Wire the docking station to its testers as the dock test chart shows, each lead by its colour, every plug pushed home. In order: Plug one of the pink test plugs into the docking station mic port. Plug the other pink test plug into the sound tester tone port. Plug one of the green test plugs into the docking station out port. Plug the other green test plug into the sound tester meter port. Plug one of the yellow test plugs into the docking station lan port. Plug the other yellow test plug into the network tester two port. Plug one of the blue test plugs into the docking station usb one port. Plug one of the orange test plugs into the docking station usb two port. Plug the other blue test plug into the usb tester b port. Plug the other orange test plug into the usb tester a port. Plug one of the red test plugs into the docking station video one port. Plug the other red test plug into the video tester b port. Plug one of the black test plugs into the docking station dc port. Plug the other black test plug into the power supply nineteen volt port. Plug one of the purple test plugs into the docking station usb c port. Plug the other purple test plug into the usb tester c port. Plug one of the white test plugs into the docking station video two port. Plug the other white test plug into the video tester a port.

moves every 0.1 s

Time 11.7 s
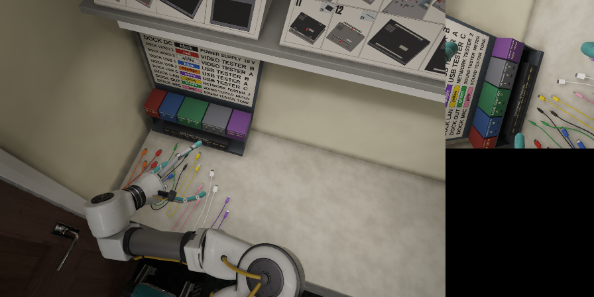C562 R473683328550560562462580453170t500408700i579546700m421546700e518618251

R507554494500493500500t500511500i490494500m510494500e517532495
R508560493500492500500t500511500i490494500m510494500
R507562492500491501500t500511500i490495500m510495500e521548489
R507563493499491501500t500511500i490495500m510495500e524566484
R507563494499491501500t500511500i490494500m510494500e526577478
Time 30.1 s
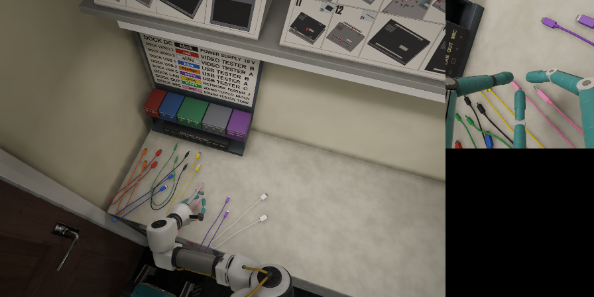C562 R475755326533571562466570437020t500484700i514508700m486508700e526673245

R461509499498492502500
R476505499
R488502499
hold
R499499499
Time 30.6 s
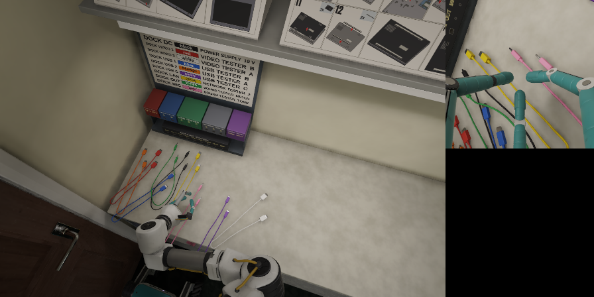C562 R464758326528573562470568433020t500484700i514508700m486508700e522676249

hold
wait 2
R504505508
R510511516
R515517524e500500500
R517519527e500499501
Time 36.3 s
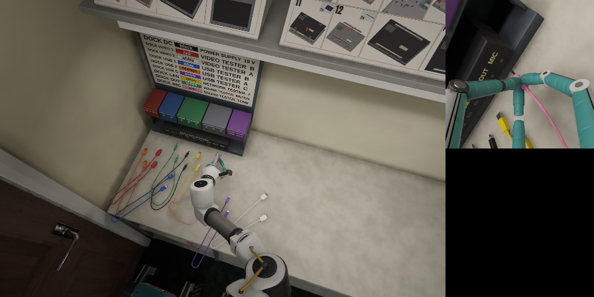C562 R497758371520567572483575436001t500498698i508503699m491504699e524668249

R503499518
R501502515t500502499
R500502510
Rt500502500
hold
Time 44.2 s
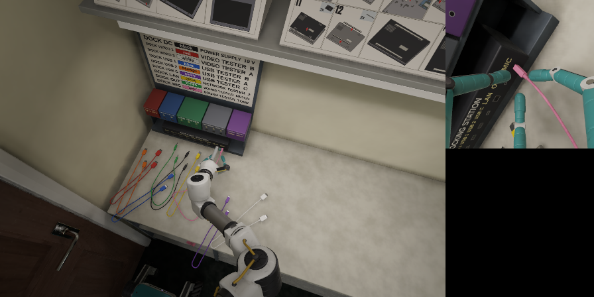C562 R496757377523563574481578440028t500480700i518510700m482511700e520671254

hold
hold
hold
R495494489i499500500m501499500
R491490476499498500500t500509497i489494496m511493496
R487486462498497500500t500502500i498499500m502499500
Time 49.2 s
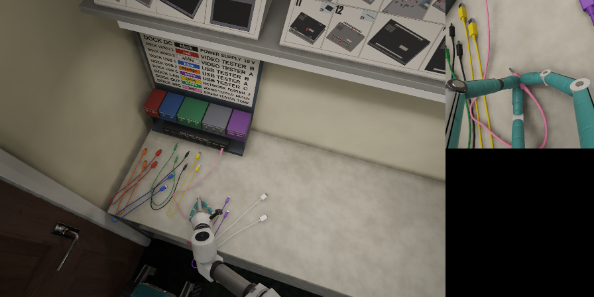C562 R476771325488573568513569428003t500495699i509503699m492502699e538674219

R500498499
R500496499i485494494
R500493499t500508497m516494493
R499490499
R499486499500500500500
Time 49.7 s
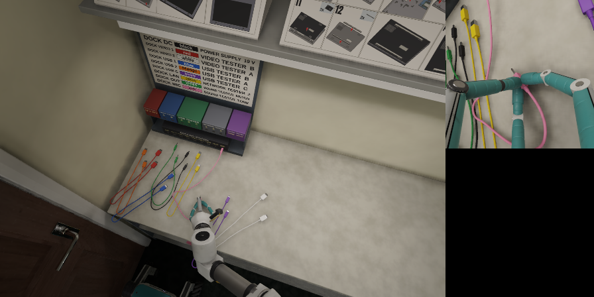C562 R476769325488573567513568428001t500497698i509503699m492502699e538673218

R499484499t500505498i485495494m517495493
R501480497500502500500
R504477496501505500500
R509472498502507500500
R515470503502509500500
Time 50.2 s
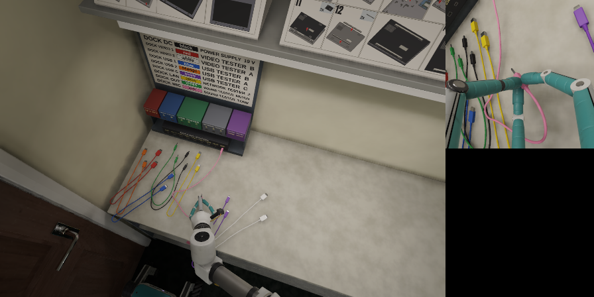C562 R479759324492572569508569429001t500497698i509503699m492502699e540669216

R523472515502511500500e503485498
R529477528503513500500
R532485538503515500500
R532492542503515500500t500504499i484496494m517496493
R528497540503513499500
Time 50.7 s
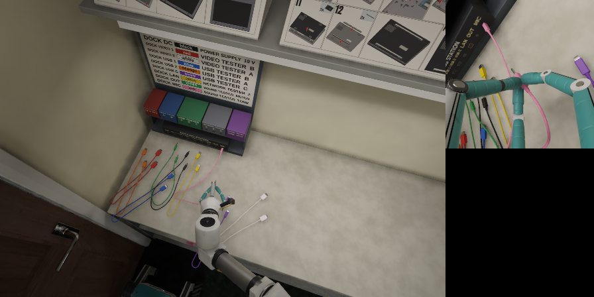C562 R493752338506569572494572431001t500497698i509503699m492502699e539665220

R525498536503512499500
R520499529502510499500i483496494
R516499523502508500500m517496493
R509499514
hold
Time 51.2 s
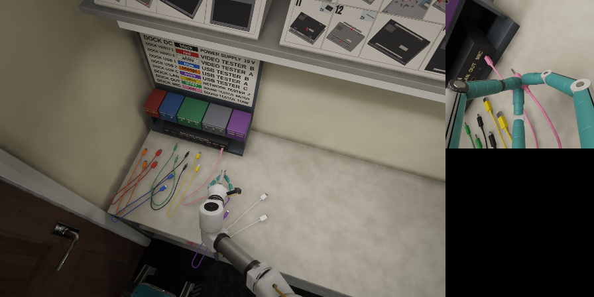C562 R502752349515567573486574434001t500497698i509504699m492503699e536667227

Rt500503499m518496493
Ri483495493
hold
R499497501
R500490507
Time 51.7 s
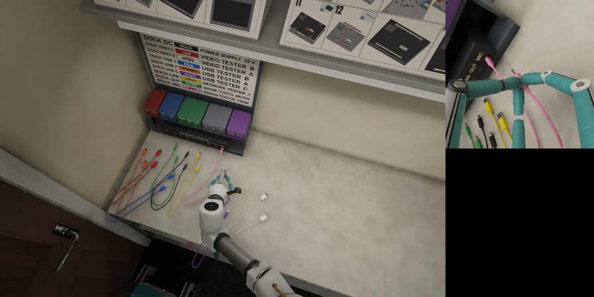C562 R502752349515567573486574434001t500497698i509504699m492503699e536667228

R502482516
R503473526501501499500
R504468532i482496493
R505463535m518497493e493477522
R505461535500501499500t500502500
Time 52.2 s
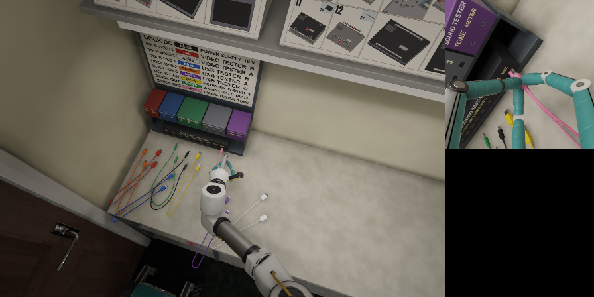C562 R504740362516566573486575435001t500497698i509504699m492503699e535661234

R504465532501501499500m519497493
R502473528
R501484524
R502492521
R501498518
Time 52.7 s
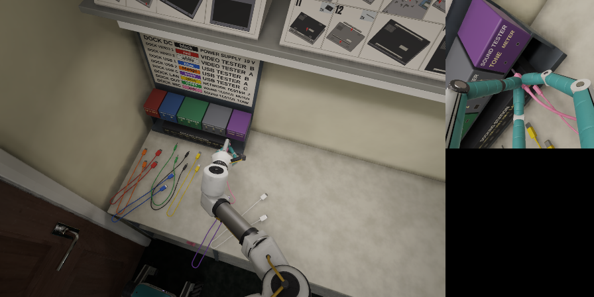C562 R506732374517566573486575436001t500497698i509504699m492503700e531655242

R501501514
R500501508
hold
hold
hold
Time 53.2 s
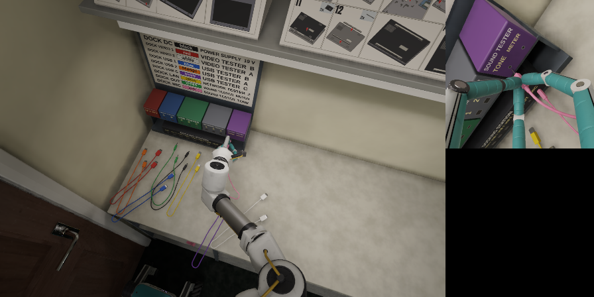C562 R506732377517566573486575436001t500497698i509504699m492503700e529655244

hold
R499500503
R499500506
R499502507
R498502506
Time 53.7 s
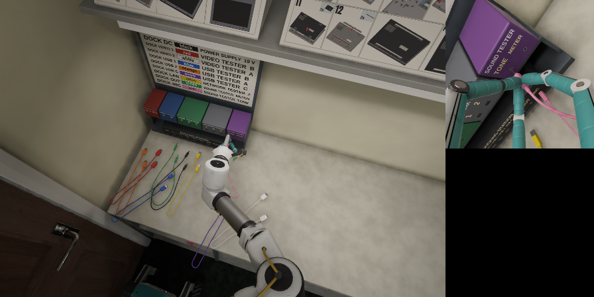C562 R507733379517566573486575436001t500497698i509504699m492503700e528656246

R497503505
R497502504
R498500504
R499499503
R500498503
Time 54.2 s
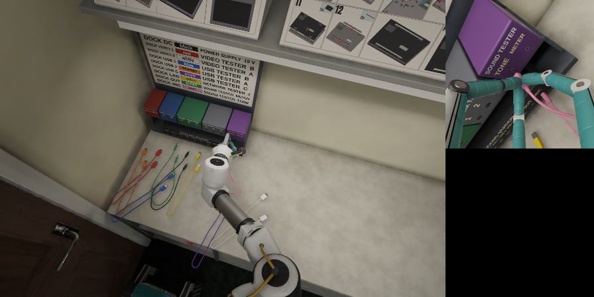C562 R506734381517566573486575436001t500497698i509504699m492503700e527657248

R500498504
R501498504
R500498504
R500498503
hold
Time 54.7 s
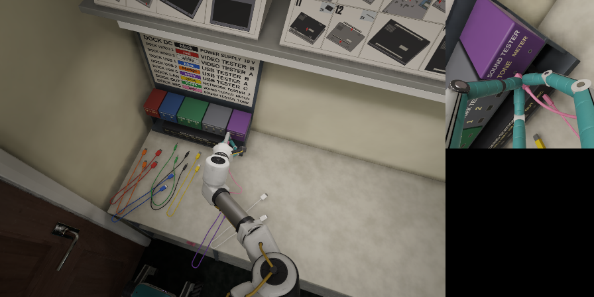C562 R507734382517566573486575436001t500498698i509505699m492504700e527656249

hold
hold
Ri483495493m518496493
R499499500t500501500i492498497m509498497
R499499499t500499500i500500501m500500501
R498499498i501500500m499500500
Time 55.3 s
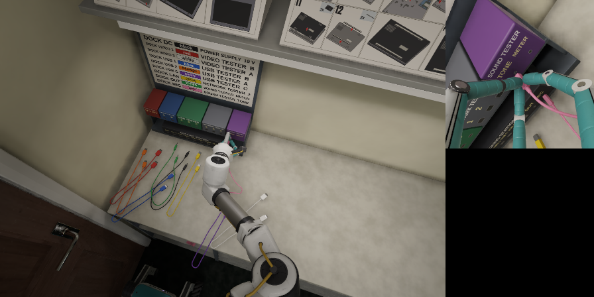C562 R507734382517566573486575436003t500498698i510506700m491505700e527656248

R497499496t500498500i501500500m499500500
R496500494502503499500t500497500i501501499m499501499
R496501492504506499500t500496500i502502499m498502499
R496502492505507499500t500490501i505504500m495504500
R496502494505506500500t500490501m496503500
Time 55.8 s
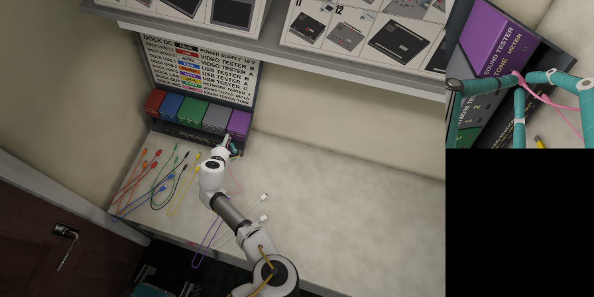C562 R506734380522563575483578440016t500489699i514508699m487507700e527659247

R497502496504504500500i502501500
Ri499499500
hold
Rt500499500
hold
Rt500502500i498499500m503499500
R499499498t500504500i496498500m505497500
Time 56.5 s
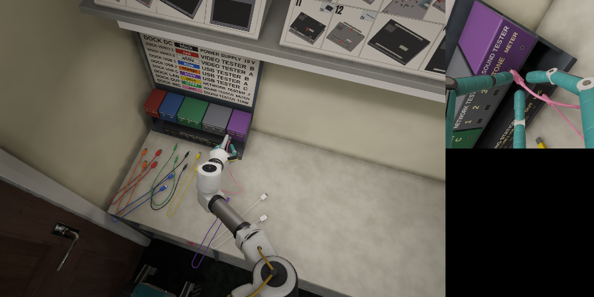C562 R506735379524561576481580442019t500484699i514508699m486508700e527662247

R499499498501500499500t500504500i496498500
R499499498t500504500i496498500m504497500
Rt500504500i496498500m504497500
Rt500504500i496498500m505497500
R499498499500500501500t500504500i496498500m505497500
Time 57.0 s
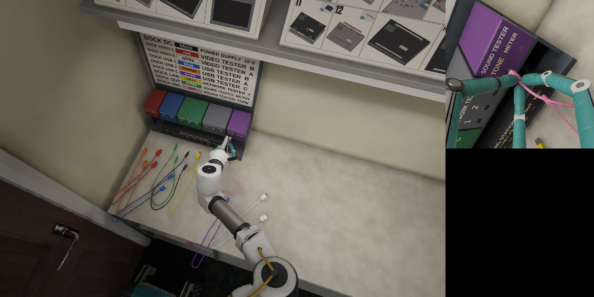C562 R506735379524560576482580443005t500491699i508505699m493504700e527663247

R500497501499500503500t500504500i496497500m505497499
R501496503498500505500t500504500i495497500m506497499
R500495504497500500500t500499500m502499499
R500496505496500494500t500502499i496497498m504497498
R500497506498500494500t500505498i492494496m509494496
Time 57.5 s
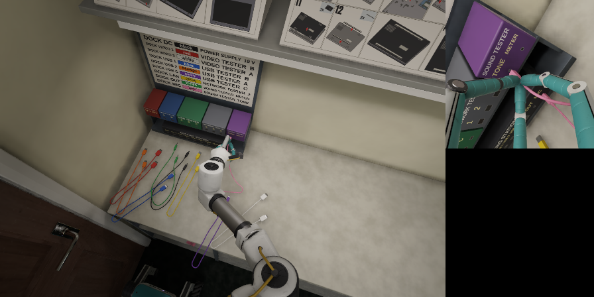C562 R507734379523563574481578440001t500494699i506504701m494504700e527660248

R501497506500500499500
R503497506
R503497507501500502500
R503498508
R503498509
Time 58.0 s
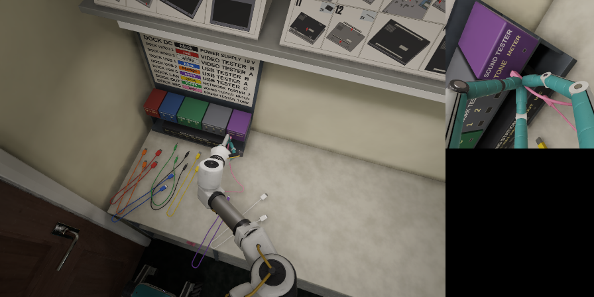C562 R507734381523563574481578440000t500497698i506506700m495506700e526660249

R503498508
R504498508
hold
hold
Ri492492497
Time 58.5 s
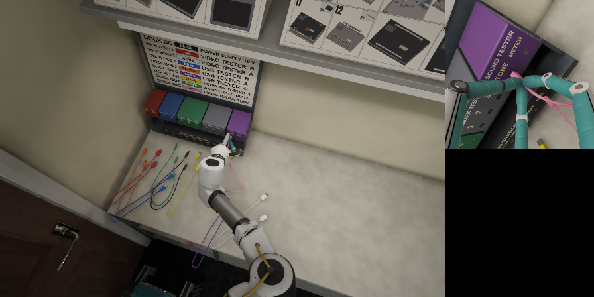C562 R507734381523563574481577440001t500498698i506507700m494507700e526660249

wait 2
R501500504t500499500i494493497m507492497
R499500501t500492501i501497498m500496498
R497501499t500485501i509502499m491501499
R496500496t500484501i511504500m488504500
R495497493t500490501i511505501m488505501
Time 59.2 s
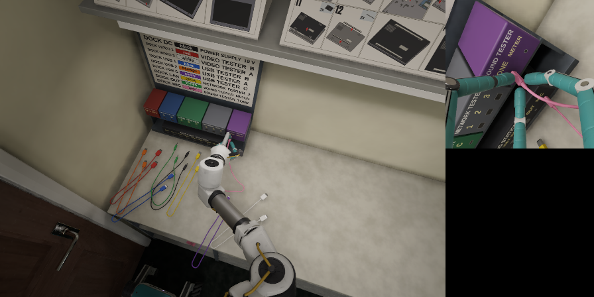C562 R507735381523563574481578440019t500483699i513508699m487508699e526661249

R495492490i505502500m495503500
R494487489
R492484490
R494487493i499500500
R496492496
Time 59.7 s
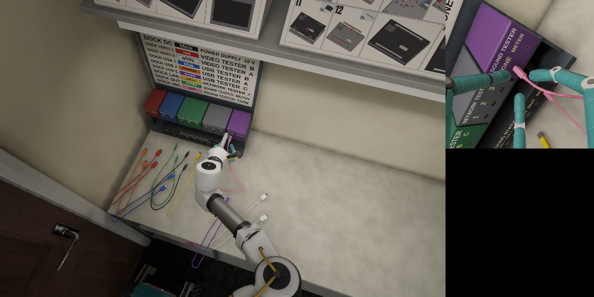C562 R505731378523562575481578441029t500479700i518510699m482511699e528658246

hold
hold
hold
R491494488499500500500t500504500i497498501m504498501
R483491477499499500500
R472489464498498500500t500504499i496498499m504498499e510491485
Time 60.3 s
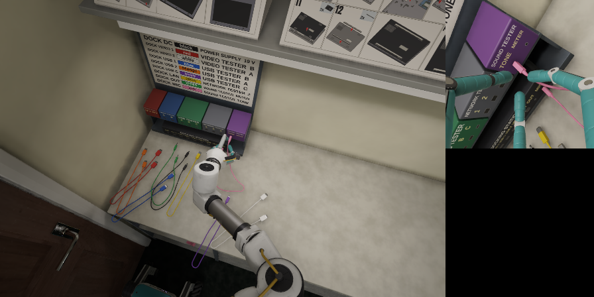C562 R502729374523563574481578440023t500483700i515509700m485509700e529657245

R464491458498498500500t500501500i499499500m501499500e508491488
R453494459497497501500
R445500465497497501500
R440506475497497501500
R437513484497498500500
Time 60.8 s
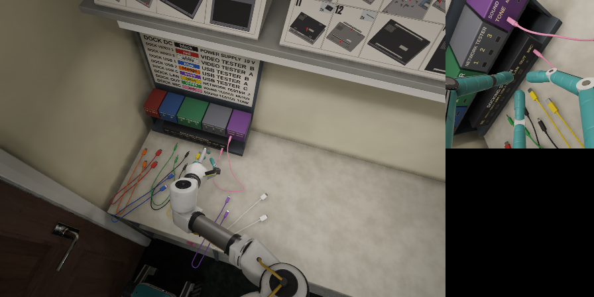C562 R483728358519566573483575436020t500484700i514508700m486508700e530656244

R437516489497498500500
R437517491497497500500
R437514492497497501500
R437515492497497501500e470510532
R440521495497497501500
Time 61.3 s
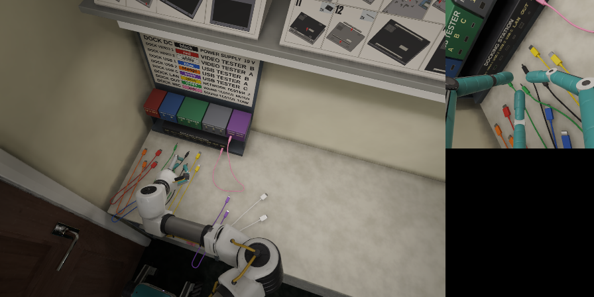C562 R455735354516569571485572433020t500484700i514508700m486508700e518661259

R446531499497497500500
R460542505497497500500
R474546510497497501500
R490544512
R499536512499498501500
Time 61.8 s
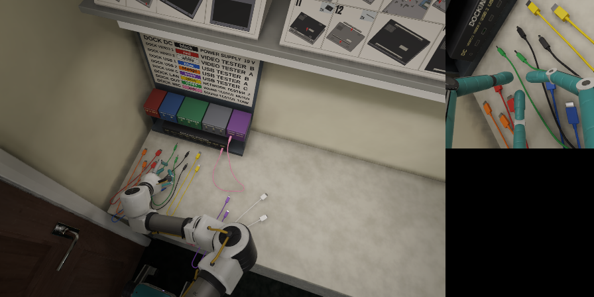C562 R439752357513572568487569429020t500484700i514508700m486508700e505671268

R502523507
hold
hold
hold
R502505509
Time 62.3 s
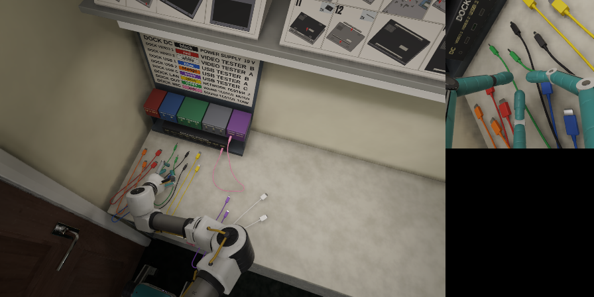C562 R440759359511573568487569429020t500484700i514508700m486508700e504675267

R504511519
R507515529
R508515532500499500500
R507515529
R506514524
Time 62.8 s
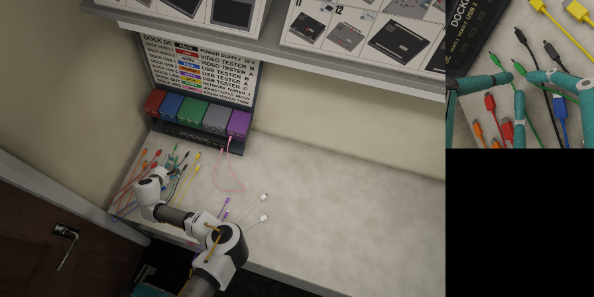C562 R442764369511573568488569428020t500484700i514508700m486508700e500677269

R504513517
R502511512
R501509508
R500508505
hold
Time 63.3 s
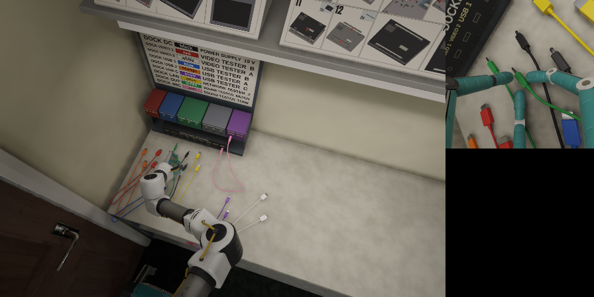C562 R444770376511573568488569428020t500484700i514508700m486508700e497680271

Rm500501500
Ri500502500
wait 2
R500502499t500505500i496499500m505499500
R500503499500501500500
Rt500505500i496499500m505499500
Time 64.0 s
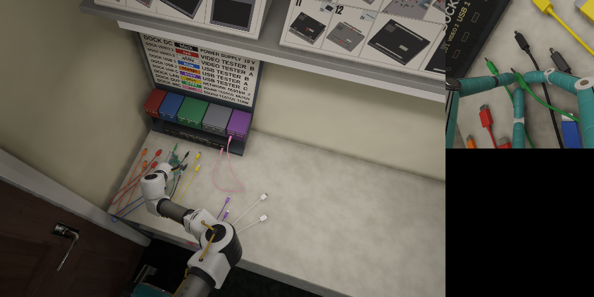C562 R445771376511573568488569428012t500488700i512505699m489505699e497681270

Rt500505500i496500501m504499501
Rt500505500i496500501m504500501
Rt500505500i500503500m500502500
Rt500502500i498502500m503501500
Rt500504498i492498498m508498497
Rt500508496i487495496m513494495
Rt500510495i484493493m516492493
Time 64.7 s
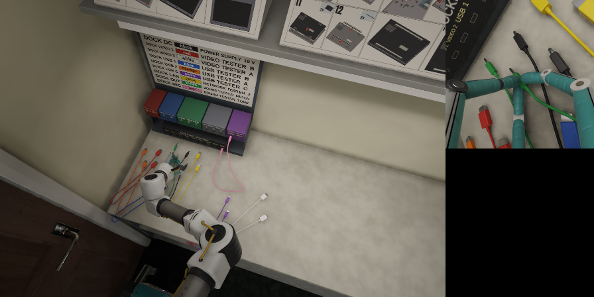C562 R445771376511572568487569429003t500495698i509503699m492502699e497681270

R499498499i485494494
R499496499t500508497m516494494
R499492499t500507498
R499489499i485494494m517494493
R499486499
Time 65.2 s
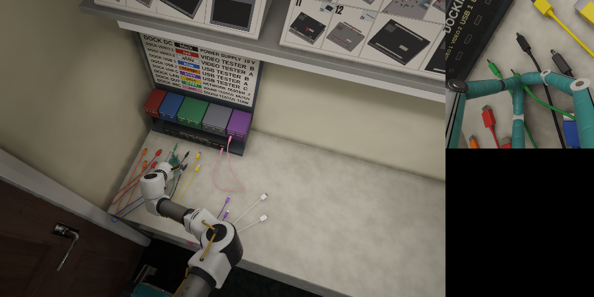C562 R445769376511573568487569429001t500497698i509503699m492502699e497680270

R500483499e505485502
R503478498e508482501
R507474496500501499500e512482498
R515470492501501499500e520484491
R524469489502501499500t500505498i484495494m517495493e526483486
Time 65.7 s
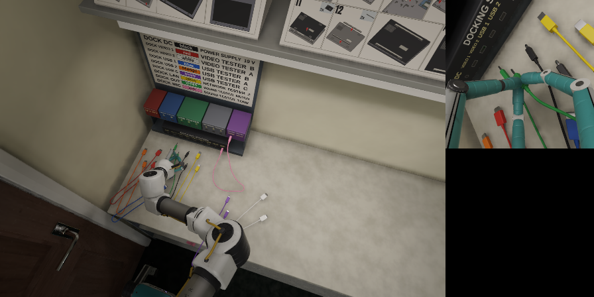C562 R447760375512572568487569429001t500497698i509503699m492502699e502673270

R538475485e535484477
R548484482502501500500e538489471
R556498482503501500500e538497466
R557507484503501500500
R553516486503501499500t500504499m517496494
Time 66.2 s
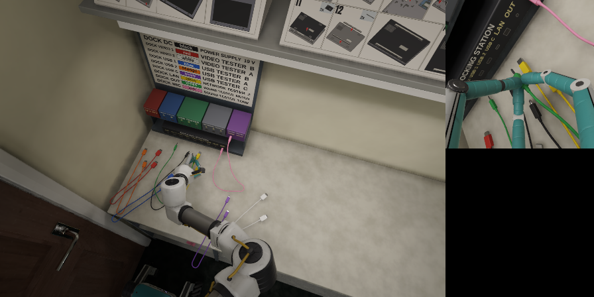C562 R471755368513569571486572432001t500497697i509503699m492502699e517669258

R545519489503501499500
R534520492
R524518496i483496494
R513512498
hold
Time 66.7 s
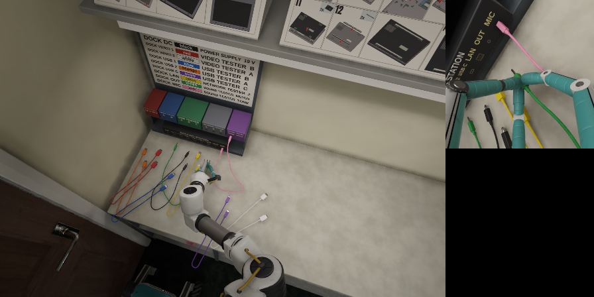C562 R484763365514568572486574434001t500497698i509503699m492503699e523674249

Rm518496493
hold
Rt500503499i483495493
R500498501m518496493
R503493507501501499500
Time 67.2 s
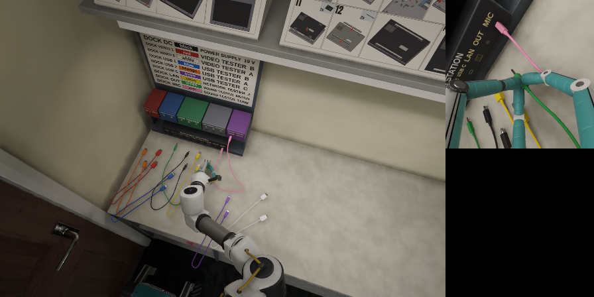C562 R484763365515568572486574434001t500497698i509503699m492503699e523674249

R507487515
R509485522501502499500
R510486525t500502500i482496493
R507491524
R505495522m519496493
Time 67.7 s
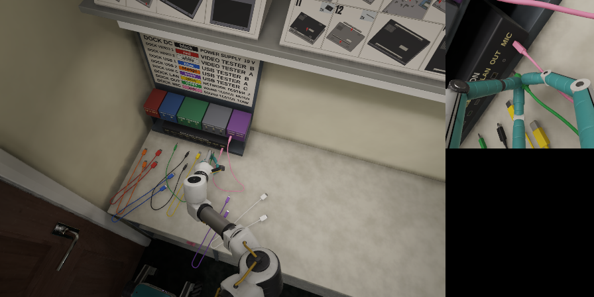C562 R488759374516567573486574435001t500497698i509504699m492503699e521672253

R502499517
R500500513
Rm519497493
hold
R499499500
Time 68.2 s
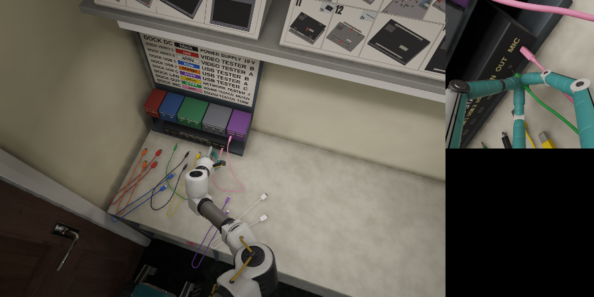C562 R489759379517567573486574435001t500497698i509504699m492504699e518672255

hold
hold
R499499502
R500500505
R500501506
R499502506i481496493
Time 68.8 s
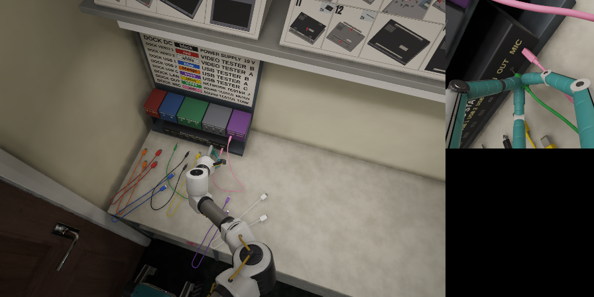C562 R489759381516567573486574435001t500497698i509504699m492504699e517672256

R499503504
R499502504
R500501503
R499499504
R500498503
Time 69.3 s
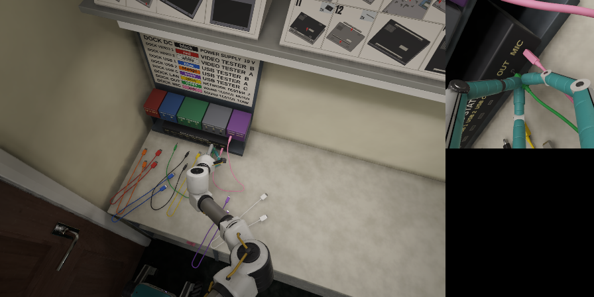C562 R490761383516567573486574435001t500497698i509504699m492504699e516673258

R500498504
R500499504
R500500505
hold
hold
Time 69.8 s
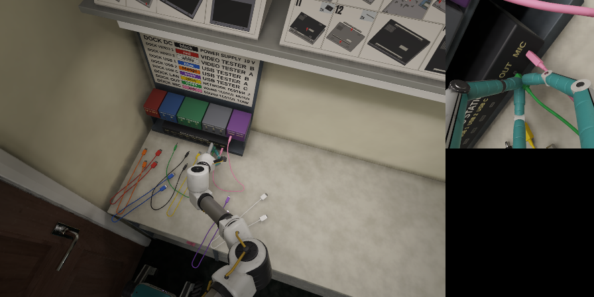C562 R490761385516567572486574435001t500498698i509505699m492504700e515673259

hold
R499498500t500501500i486496495m515497495
R499498499i495499499m505499499
R498497498t500499500i501500500m499500500
R498498496500501500500t500498500i501501500m499501500
R496500494502503499500t500497500i501501500m499501500
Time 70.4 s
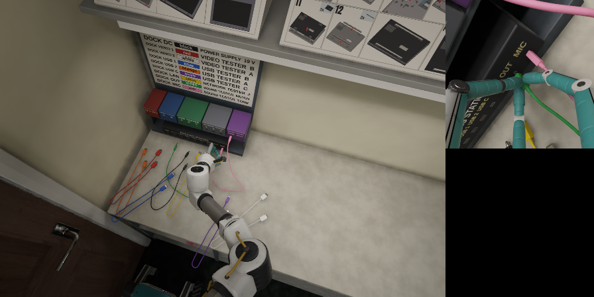C562 R490760384517567572485574435004t500497698i511505700m490505700e515673258

R495503492505505499500t500497500i501501499m499501499
R495505492506506499500t500493500i504503499m496503499
R496504494507506499500t500490501i505504500m495503500
Ri504502500m497502500
Rt500495501i500500501
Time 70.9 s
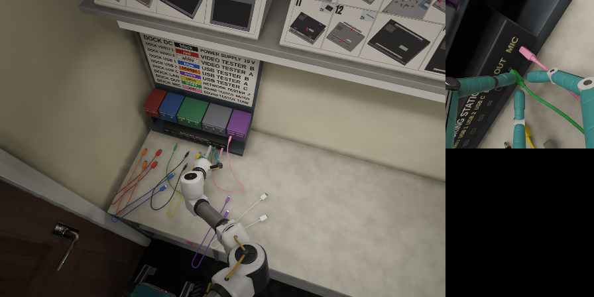C562 R489762382523561576482579442019t500486699i515509699m486508700e514679257

R499498499501501500500i499499500
hold
hold
hold
Rt500504500i497499500m503498500
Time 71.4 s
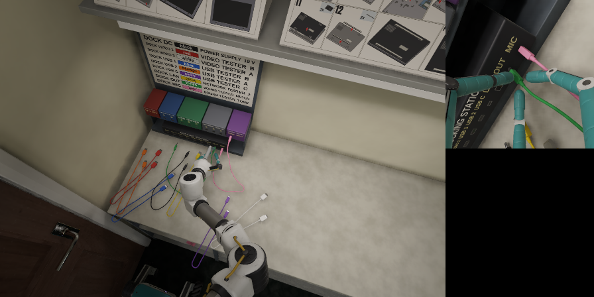C562 R489762382524561576481580442019t500484699i514508699m486508699e514680257

R499499498499500500500t500505500i496498500m504498500
Rt500505500i496498500m504498500
Rt500505500i496498500m504498500
Rt500505500i496498500m504498500
R500498500t500505500i496498500m504498500
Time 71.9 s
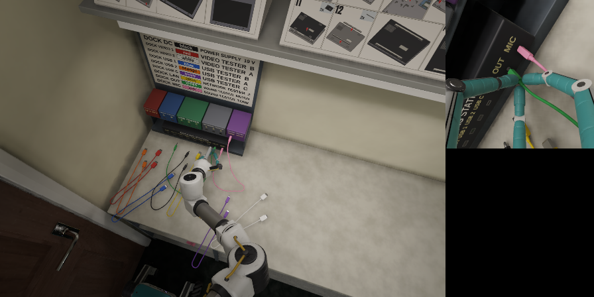C562 R489762381524561575481579442005t500492700i508505699m492504699e514679257

R501497501500500503500t500500499i496498500m504498500
R502496502500500504500t500499500i496497500m505497500
R501496504498500499500t500499500i495497500m505497500e498492506
R499496505497500493500t500501500i498498499m503498499
R499496506498500494500t500506498i492495496m508495496
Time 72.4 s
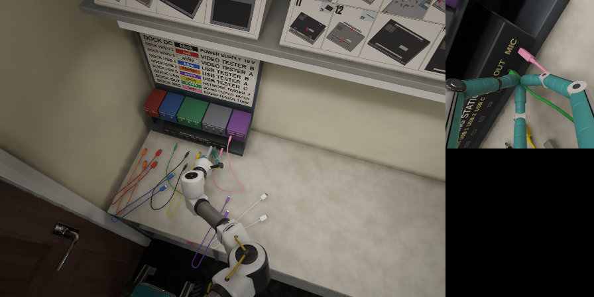C562 R489761382523563574481578440003t500492700i506504701m494504701e514677258

R502496506500500500500t500506498m508494496
R504496506
R505497506i492494497
R504497508
R504497509
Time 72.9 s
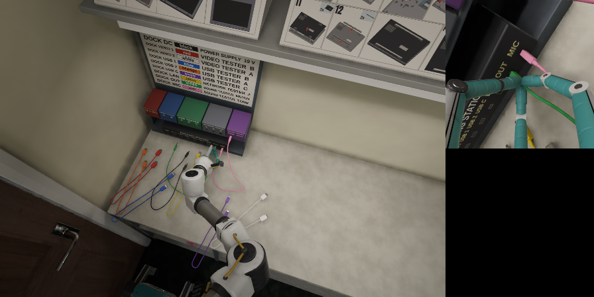C562 R490761383523563574481577440001t500496698i506506700m494506700e514677258

R504497508
R504497507
R504498508
R504498509
hold
